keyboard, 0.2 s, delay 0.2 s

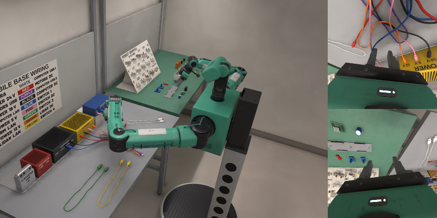R 202 1005 1979, -41 91 3, -7 0 -100, 60. L -239 1101 1523, -14 95 26, -89 0 -45, 31. Base. Camera 1178, 5 53 85, 100 -9 0

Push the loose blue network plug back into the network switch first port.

L> d26 f7 w25 e9
